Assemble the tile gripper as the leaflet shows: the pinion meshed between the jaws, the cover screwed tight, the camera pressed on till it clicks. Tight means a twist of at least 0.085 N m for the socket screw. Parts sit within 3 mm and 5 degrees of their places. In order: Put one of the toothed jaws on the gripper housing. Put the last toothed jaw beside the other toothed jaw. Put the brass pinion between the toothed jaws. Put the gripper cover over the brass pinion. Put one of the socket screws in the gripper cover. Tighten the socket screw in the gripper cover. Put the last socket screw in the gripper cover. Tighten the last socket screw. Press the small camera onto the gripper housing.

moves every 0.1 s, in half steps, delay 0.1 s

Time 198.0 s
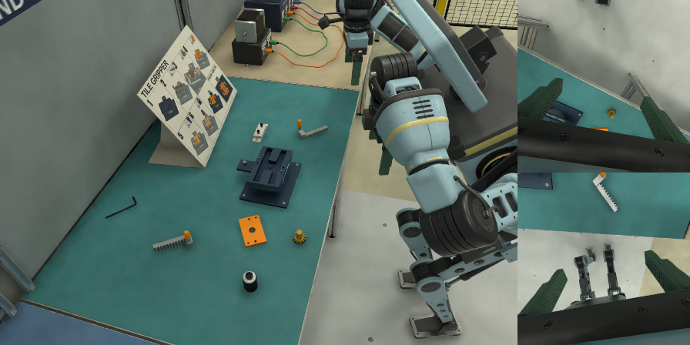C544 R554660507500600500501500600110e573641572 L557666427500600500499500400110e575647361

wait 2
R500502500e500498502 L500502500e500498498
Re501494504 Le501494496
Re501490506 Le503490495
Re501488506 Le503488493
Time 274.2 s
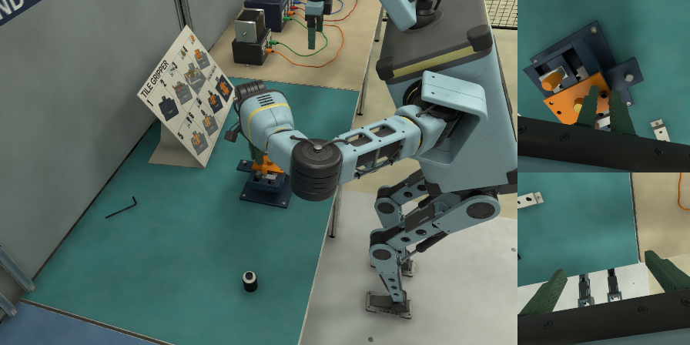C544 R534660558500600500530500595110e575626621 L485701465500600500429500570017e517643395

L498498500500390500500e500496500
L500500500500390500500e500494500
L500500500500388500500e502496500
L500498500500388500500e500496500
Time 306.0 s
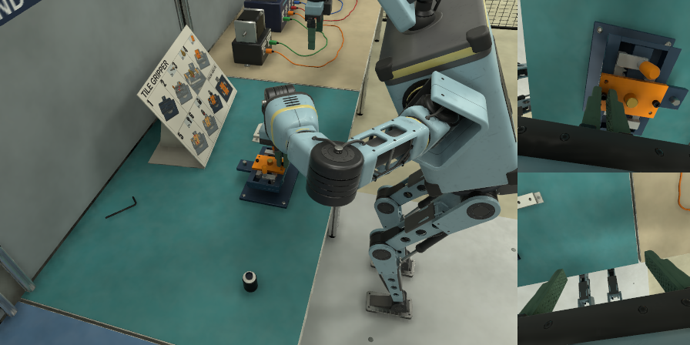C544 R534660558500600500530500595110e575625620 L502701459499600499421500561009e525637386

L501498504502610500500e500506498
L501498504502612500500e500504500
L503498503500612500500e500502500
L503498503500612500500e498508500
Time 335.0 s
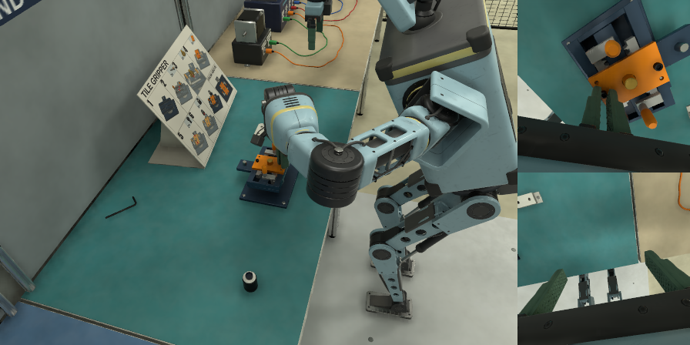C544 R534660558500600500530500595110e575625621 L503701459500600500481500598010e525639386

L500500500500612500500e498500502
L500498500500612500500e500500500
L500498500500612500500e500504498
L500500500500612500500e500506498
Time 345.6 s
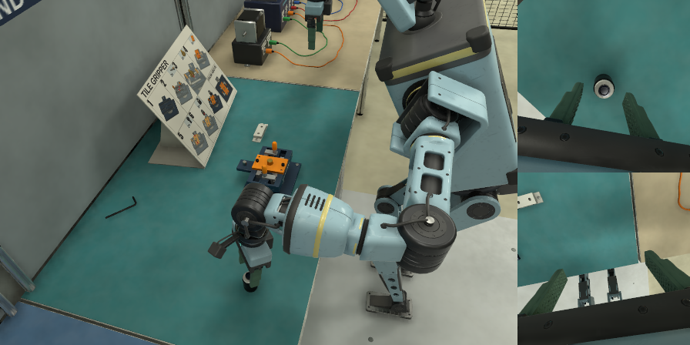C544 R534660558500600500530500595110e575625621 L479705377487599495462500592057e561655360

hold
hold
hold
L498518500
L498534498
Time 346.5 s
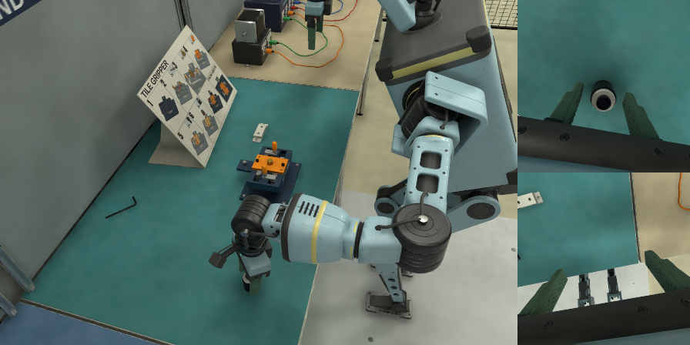C544 R534660558500600500530500595110e575625621 L478716377487599495462500592057e560655360

L500514502
L500504500
hold
L500500500500500500460
L500500500500500500460
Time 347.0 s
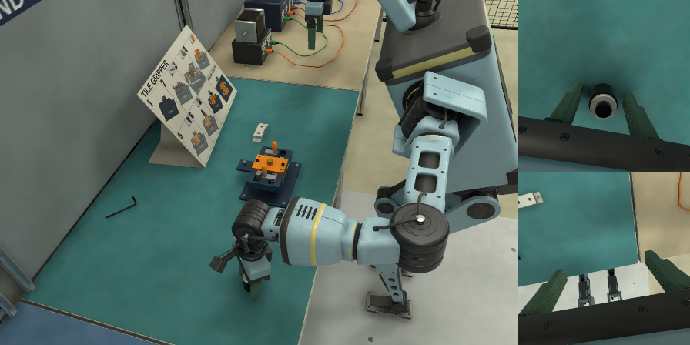C544 R534660558500600500530500595110e575625620 L478718377487599495462500592053e559655360

L500500500500500500460
L500500500500500500461
hold
hold
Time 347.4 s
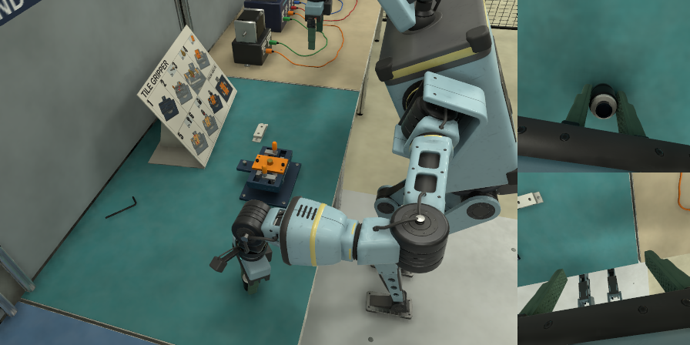C544 R534660558500600500530500595110e575625620 L478718377487599495462500592033e559655360

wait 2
L499480506
L500462516500504500500
L497456550500512500500
L494460583500518500500
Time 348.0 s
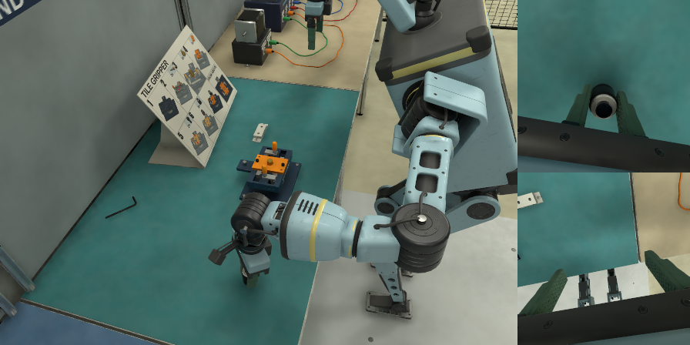C544 R534660558500600500530500595110e575625620 L478711384487599496467500595033e558654361

L493464598500522498500
L495470595500520498500
L496476575500516500500e469480515
L499484549502512500500e480484511
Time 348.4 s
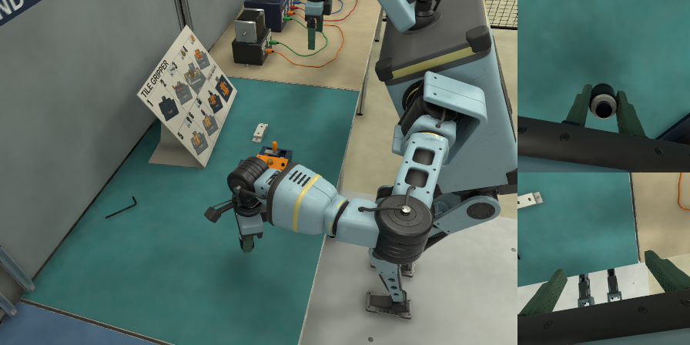C544 R534660558500600500530500595110e575625621 L477704402486599497481500598033e551651364

L499492525e491492504
Le496500501
hold
hold
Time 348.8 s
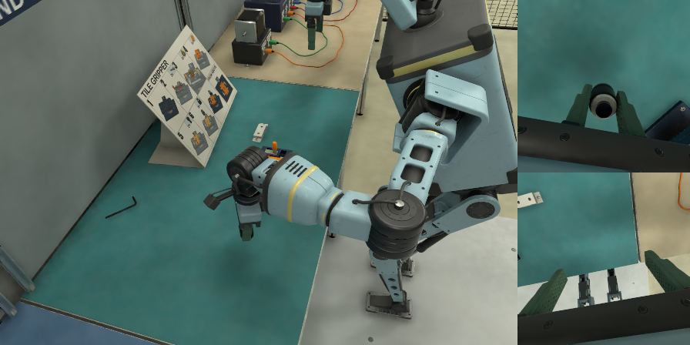C544 R534660558500600500530500595110e575625621 L477704404487599498482500598033e549650365

L500494518500504500500
L499488541500510500500
L497480570498516500500
L496474591500520500500
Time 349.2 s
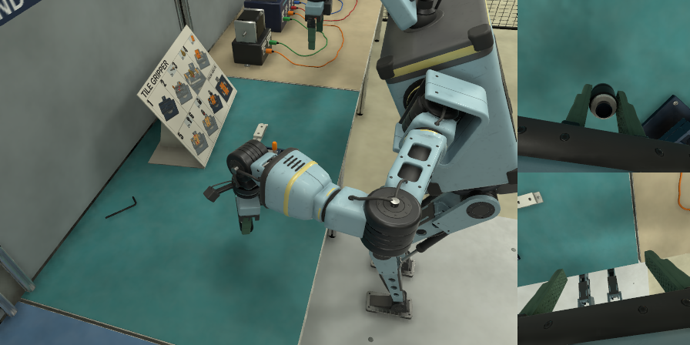C544 R534660558500600500530500595110e575625621 L476702413487599498489500599033e545649367

L497472607500524498500
L499472613500524498500e439474546
L497470615500524500500e438472553
L495470614502526500500e439474559
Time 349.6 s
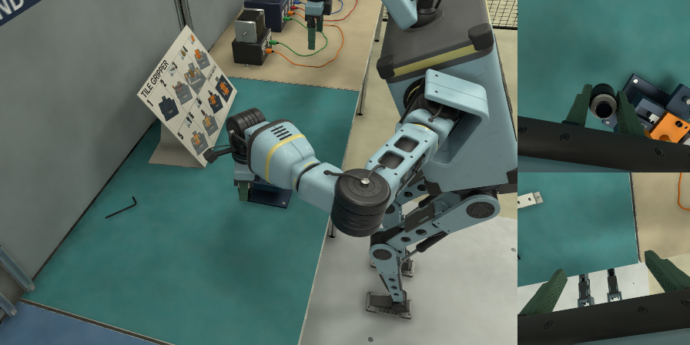C544 R534660558500600500530500595110e575624621 L475695440487599501509501600033e532644377

Re500504500 L495474614502526500500e439474567
L493476614500524502500e442474572
L494492604500522502500e448484571
L495508589500520502500e460492560
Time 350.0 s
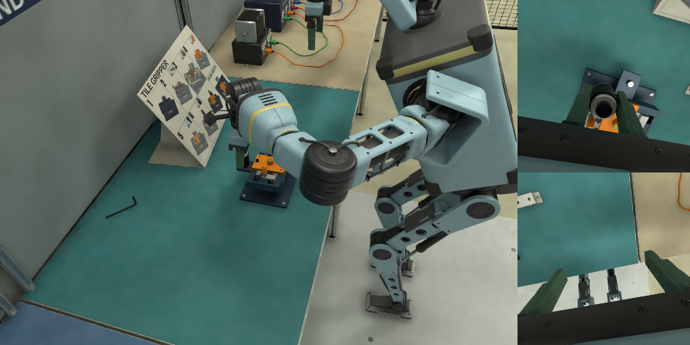C544 R534660558500600500530500595110e575624621 L474691461487599503525501597033e519639392

L495530552502512500500
L498540519
L498530502
L500518500
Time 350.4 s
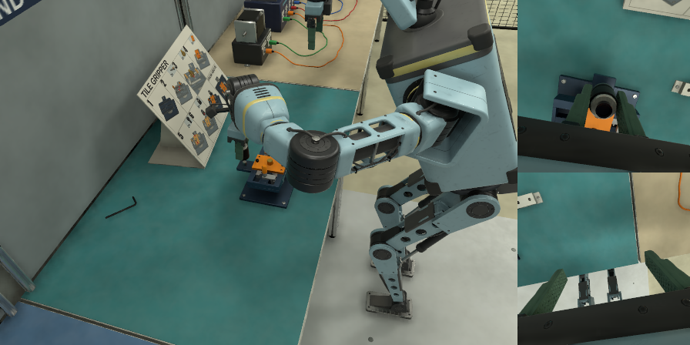C544 R534660558500600500530500595110e575624621 L474698468488599504530500595033e516641397

L502510500
L502506500
hold
hold
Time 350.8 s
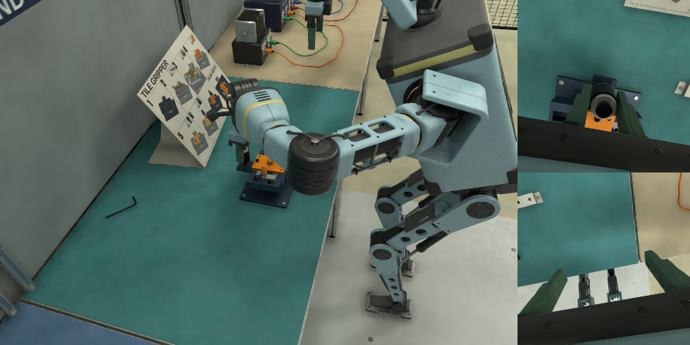C544 R534660558500600500530500595110e575624621 L474699468488599504530500595033e516641397

hold
L500504500498500500500
L500508500
L500510502
L500510502
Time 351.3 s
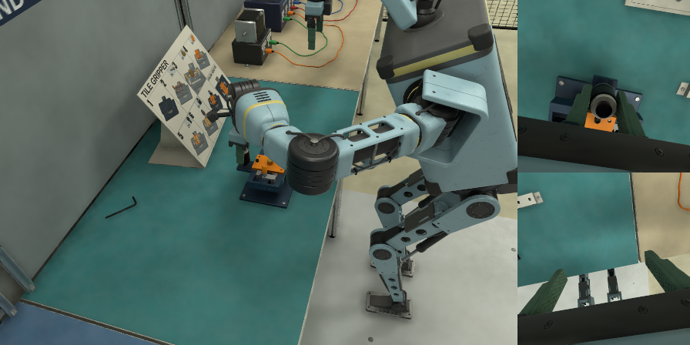C544 R534660558500600500530500595110e575624621 L474701468487599503530501595033e515642398

L500512500
L500514500
L500514502
L500514502
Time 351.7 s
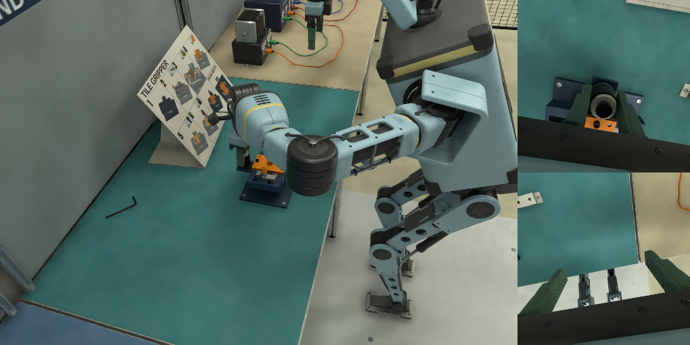C544 R534660558500600500530500595110e575624621 L474704468487599503530501595033e515643398

L500512502
L500512500
hold
hold
hold
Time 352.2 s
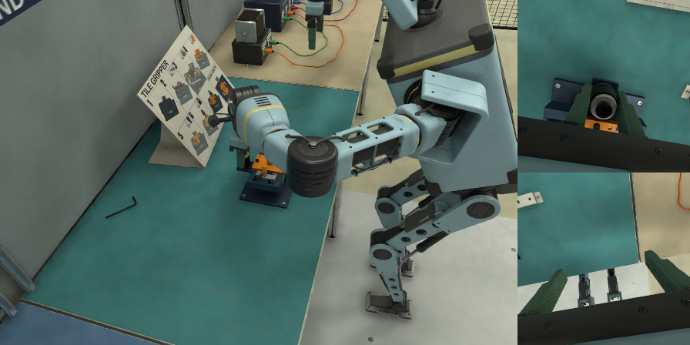C544 R534660558500600500530500595110e575624621 L474704468487599504530500596033e515644398

hold
L500506502
L502500502
L503496503
L501494504
hold
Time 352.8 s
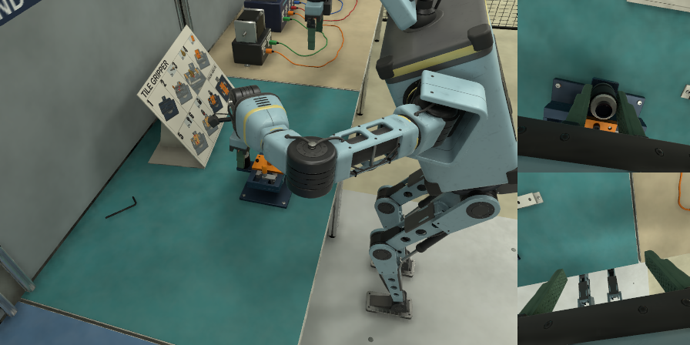C544 R534660558500600500530500595110e575624621 L474704468487599504530500596033e515644398

hold
hold
L503496503
L502498502500502500515
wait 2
L500500502
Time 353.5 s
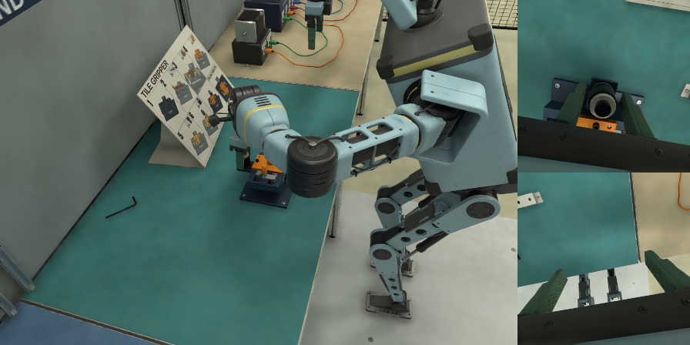C544 R534660558500600500530500595110e575624621 L474704469487599504530500595048e515644398

hold
hold
hold
L498484500
L498466500e502480500
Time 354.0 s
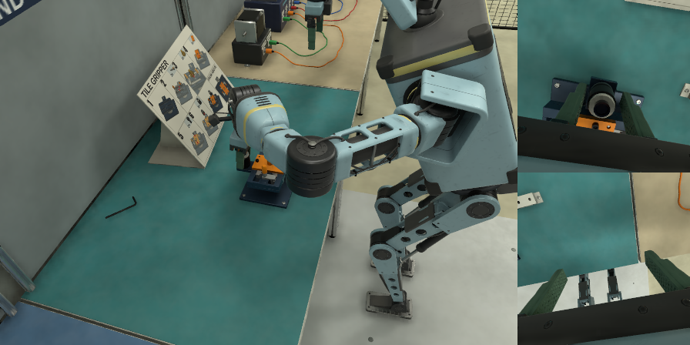C544 R534660558500600500530500595110e575624621 L474703469487599504530500595048e515643398

L500448498e504472501
L506440492500500498500
L521432475499500496500
L541436454496500491500
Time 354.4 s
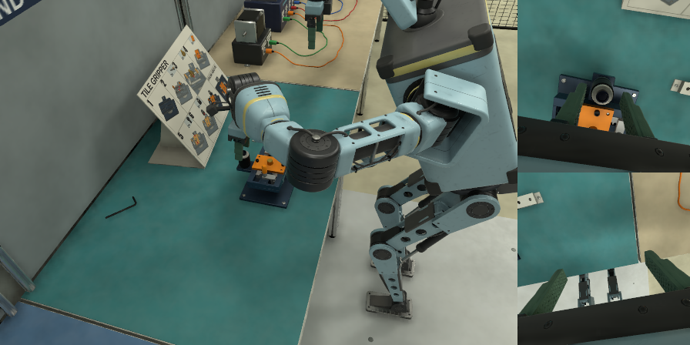C544 R534660558500600500530500595110e575624621 L475692468488599503531500595048e517638396

L555434443498500490500
L562440437497500488500
L562446437497500488500e542488452
L557450442496500491500
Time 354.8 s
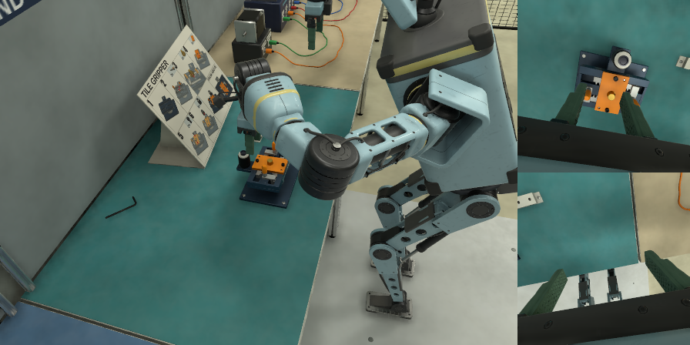C544 R534660558500600500530500595110e575624621 L488677453496600502531500595048e526635385

L543460455496500493500
L528472471499500494500
L513486485
L505496495
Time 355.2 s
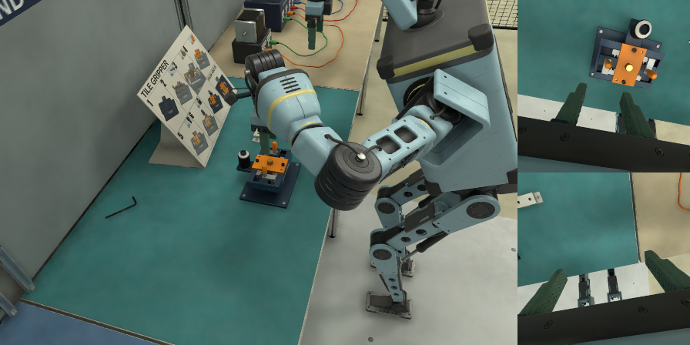C544 R534660558500600500530500595110e575624621 L495671446499600501531500595048e531635380

hold
hold
hold
hold
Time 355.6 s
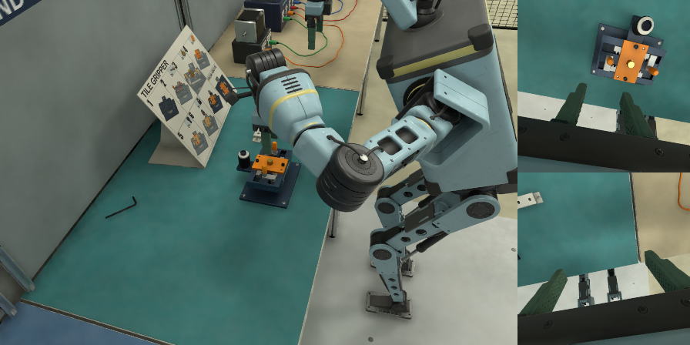C544 R534660558500600500530500595110e575624621 L495671446500600500531500595048e531635380

hold
hold
hold
hold
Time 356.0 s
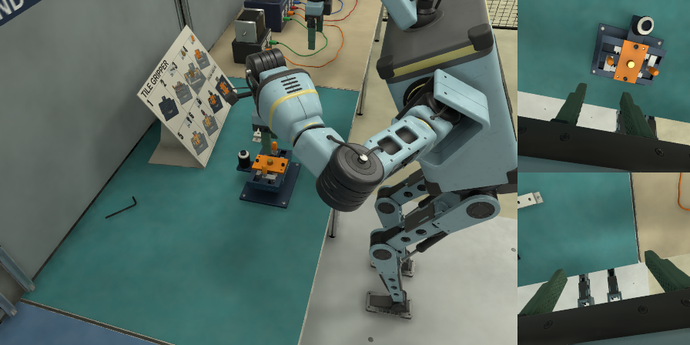C544 R534660558500600500530500595110e575624621 L495671446500600500531500595048e531635380

done
